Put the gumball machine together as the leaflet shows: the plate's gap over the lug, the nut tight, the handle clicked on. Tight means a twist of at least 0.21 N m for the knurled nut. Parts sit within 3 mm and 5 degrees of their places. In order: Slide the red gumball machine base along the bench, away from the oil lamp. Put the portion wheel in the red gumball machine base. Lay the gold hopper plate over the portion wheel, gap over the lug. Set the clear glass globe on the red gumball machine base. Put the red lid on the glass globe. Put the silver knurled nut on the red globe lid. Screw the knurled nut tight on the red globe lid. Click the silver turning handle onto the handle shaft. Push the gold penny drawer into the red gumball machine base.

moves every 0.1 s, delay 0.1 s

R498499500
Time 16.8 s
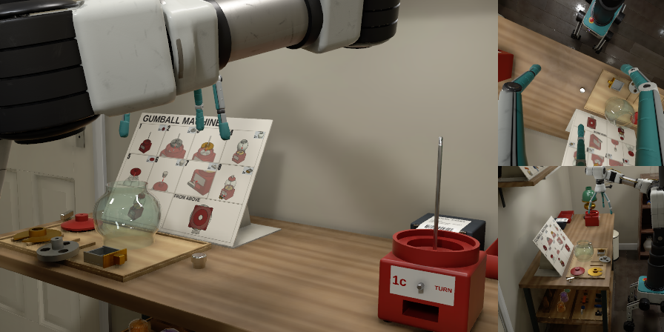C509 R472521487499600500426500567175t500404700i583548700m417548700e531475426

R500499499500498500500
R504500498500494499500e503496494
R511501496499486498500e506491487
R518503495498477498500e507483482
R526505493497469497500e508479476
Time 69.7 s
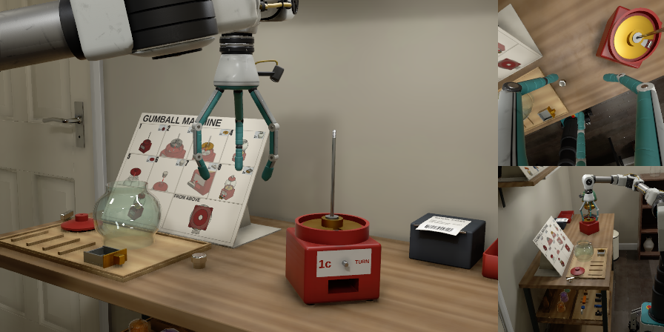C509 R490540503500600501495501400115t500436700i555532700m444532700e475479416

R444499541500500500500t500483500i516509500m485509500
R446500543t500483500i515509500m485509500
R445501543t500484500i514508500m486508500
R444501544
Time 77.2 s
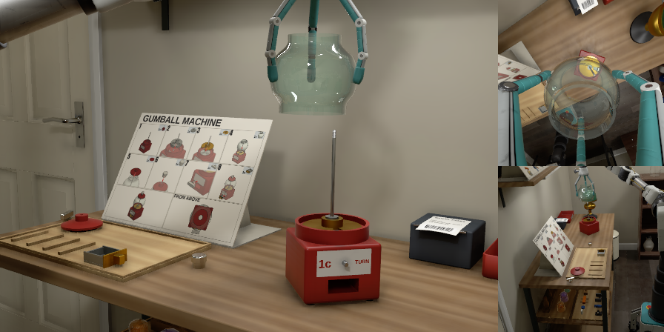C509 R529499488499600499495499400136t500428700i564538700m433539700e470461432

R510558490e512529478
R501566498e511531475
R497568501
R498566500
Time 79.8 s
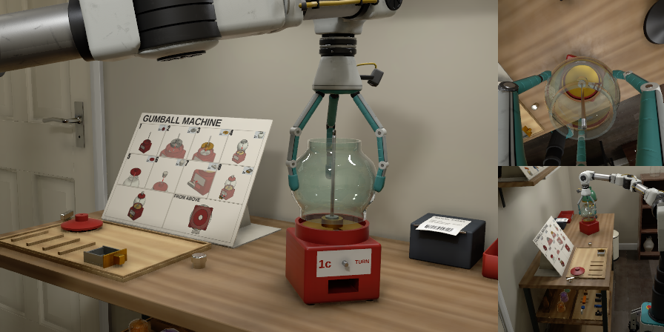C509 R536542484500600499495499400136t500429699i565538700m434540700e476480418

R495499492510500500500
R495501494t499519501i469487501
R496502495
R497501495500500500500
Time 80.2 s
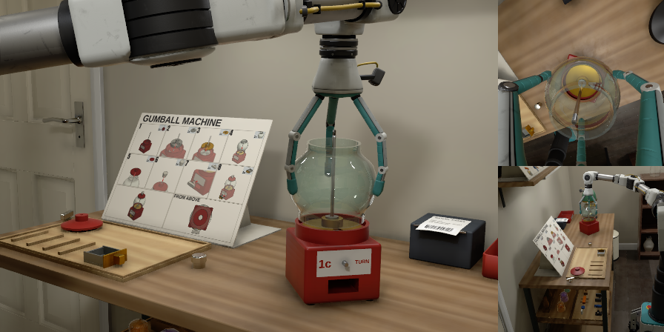C509 R535542482500600508495508400136t500429699i564539700m433540699e475482411

R497500497497500500500
R497499501494500500500
R497501505492500500500
R497502506491500501500
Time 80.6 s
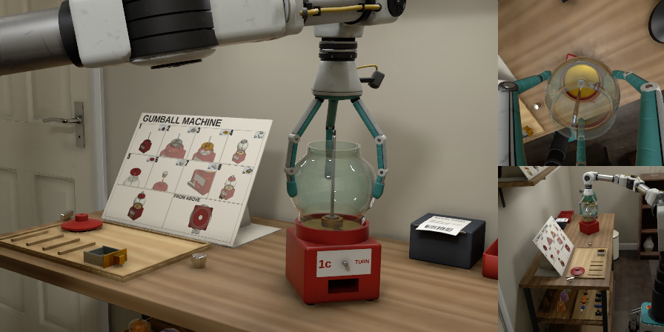C509 R535543482500600504495504400136t500429699i564539700m433539700e476482412

R496501504
hold
hold
hold
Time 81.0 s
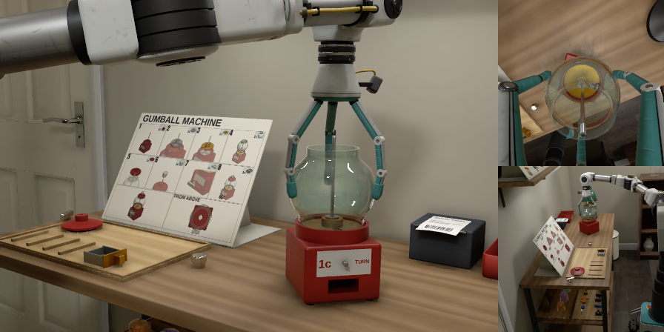C509 R535544483500600499495499400136t500429699i565539700m434540700e476481416

R498495500
R499493501
R499494502
R497495502
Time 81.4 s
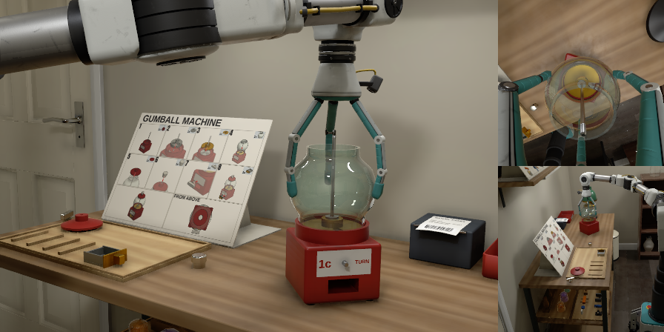C509 R535544483499600499495499400136t500429699i564539700m433540699e476481417

hold
R496498499
hold
R497497498
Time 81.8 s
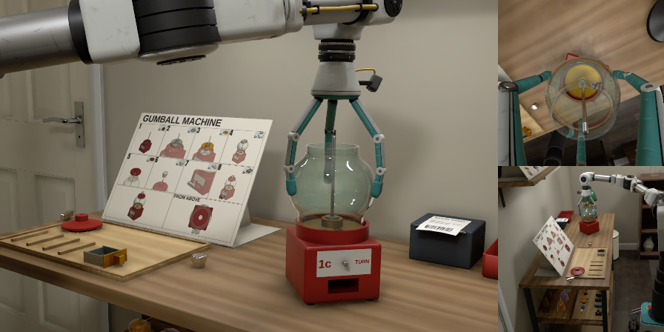C509 R535544483499600499495499400136t500429699i564539700m433540699e476481418

R498497498t499518501i469488501m532486501
R499497498
R500497498
R500497500t499518501
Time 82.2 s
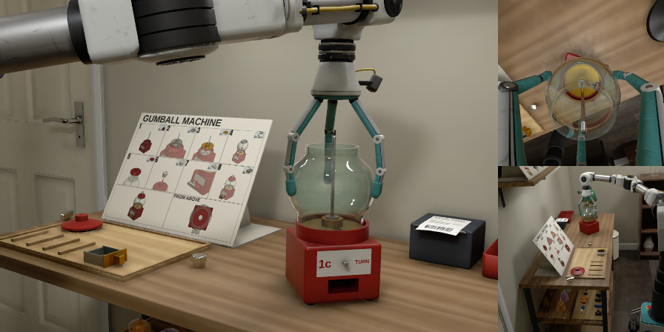C509 R535544483499600499495499400136t500429699i564540700m433540699e476481417

R500497501t499518501
Rt499518501i469487501
R498500500500500499500t499518501
R497502499t499518501
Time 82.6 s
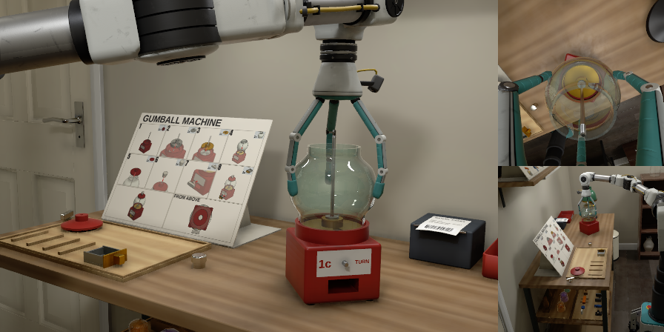C509 R536544483499600499495499400136t500429699i564540700m433540699e476481418

R496502499t499518501
Rt499518501
Rt499518501
Rt499517501
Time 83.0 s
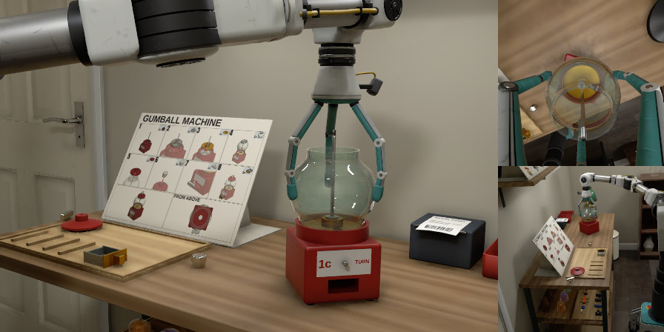C509 R535545483500600499495499400136t500429699i564540700m433540699e476482417

Rt499517501
Rt499517501
R498497500t499517501
R499497501t499517501
R499498501t499517501i470487501
R499499501t499517501
R499500501t499517501m533486501
Rt499517501i469487501
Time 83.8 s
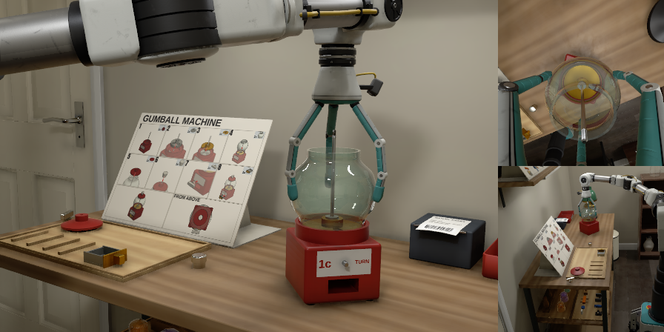C509 R536546483500600499495499400136t500429699i564540700m433540699e476482418

Rt499517501
Rt499517501
Rt499517501
Rt499517501
R497498499t499513501i477490501m524489502
Rt500504500i492497501m508496501
Rt500499500i501500500m499500500
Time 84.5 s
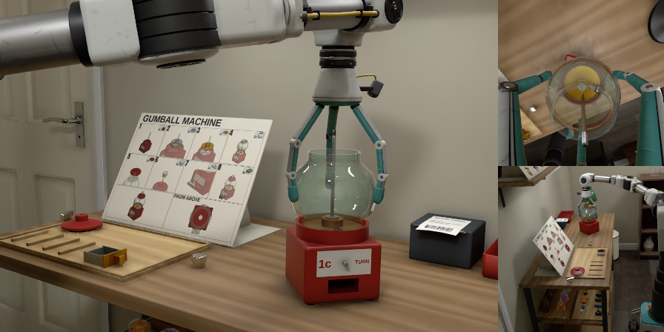C509 R536546483500600499495499400137t500429699i564540700m433541699e476482418

R498498500t500499500i501501500m499501500
Rt500498500i501501500m499501500
Rt500498500i501501500m499501500
Rt500493500i505502500m496502500
Rt500487500i512505500m490505500
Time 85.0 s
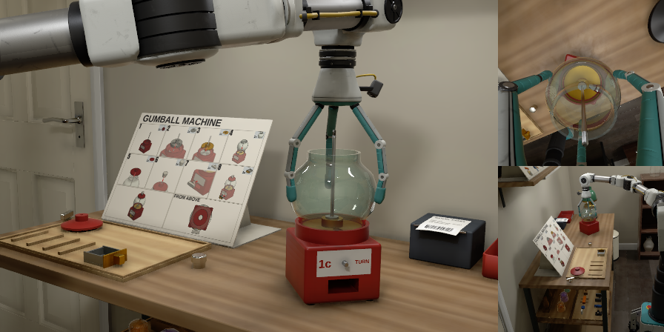C509 R536546483500600499495499400143t500426699i567541700m430542699e476482418

Rt500483500i515506500m487506500
Rt500484500i511505500
Rt500490500
hold
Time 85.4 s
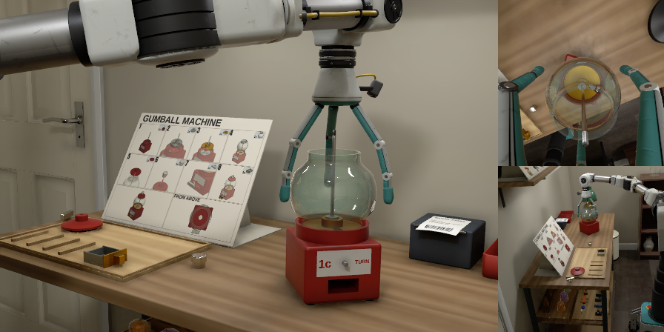C509 R536546483500600499495499400175t500406699i583548700m417549699e476482418

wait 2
R498497500
R498492499
R497483500
R495467503
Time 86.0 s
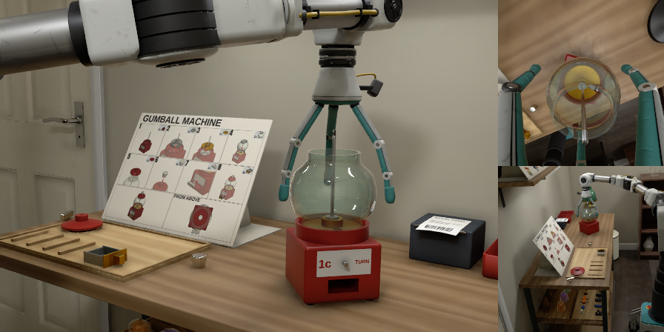C509 R536545483500600499495499400175t500404699i583549700m417549699e476481418

R491452509
R480446520
R467449530
R456460539
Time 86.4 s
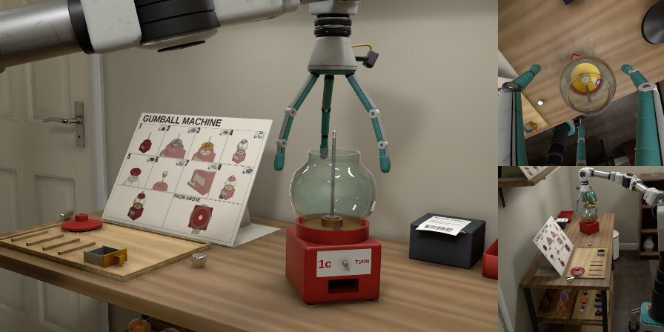C509 R533532487500600499495499400175t500404699i583549700m417549699e475477421

R449471543e495485517
R444484543
R440493542t500503501i498498500m503497501
R437501540t500509501i493495500m508495501
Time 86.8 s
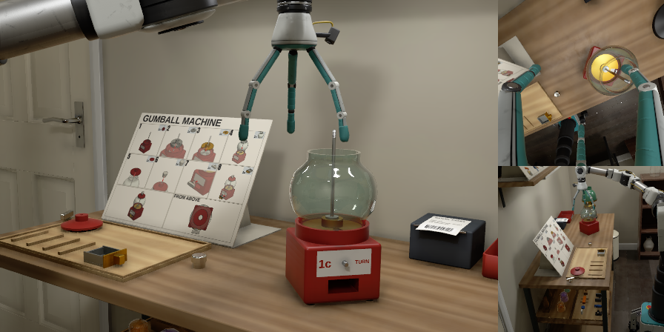C509 R515523502500600499495499400175t500404699i583548700m417548699e474471427

R436507539t500512500i490494500m511493500
R436511539t500510500i491495500m510494500
R436512539t500510499i491495499m509495499
R437513540t500511500i491495500m510494500e497500524
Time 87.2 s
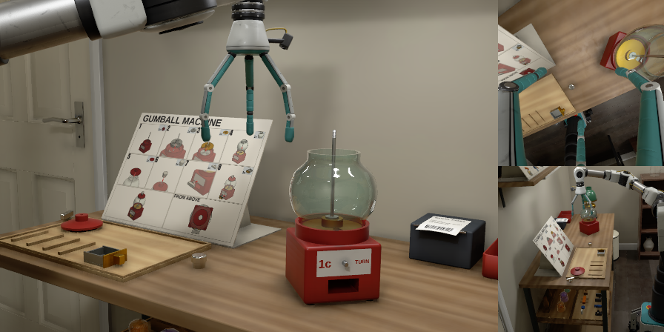C509 R498526514500600499495499400153t500417700i572541700m429541700e474471431

R438515539t500511500i491495500m510494500
R438518538t500512500i490494500m511494500
R438519538t500511500i490494500m510494500
R438521538t500511500i490494500m510494500
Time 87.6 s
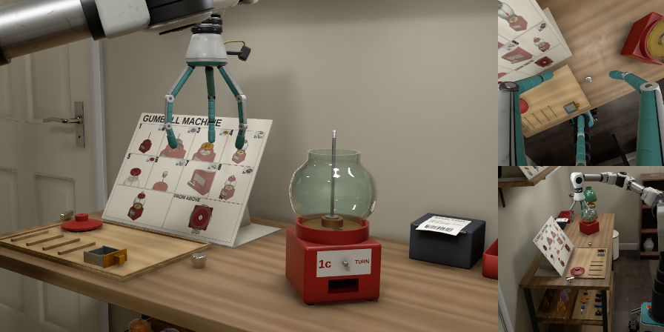C509 R476532528500600498495498400119t500434700i558533700m444532699e472471442

R437522538t500511500i490494500m511494500
R437524537t500511500i490494500m511494500
R438525537501500500500t500511500i490494500m511494500
R438526536t500512500i490494500m510494500e486506540
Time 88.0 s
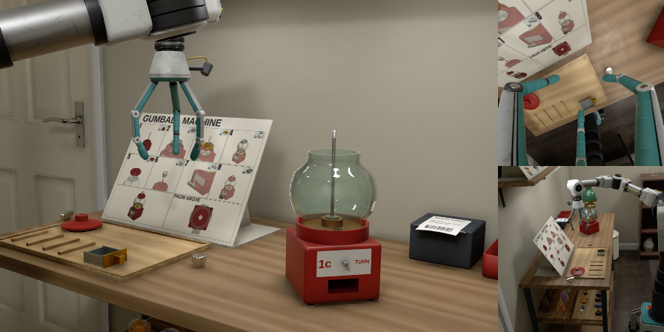C509 R456540541500600498495498400090t500448700i546526700m457525699e469473455

R438527536t500512500i490494500m510494500
R438527535t500512500i490494500m510494500
R439528535t500512500i489494500m510494500
R441527535t500512500i489494500m509495500
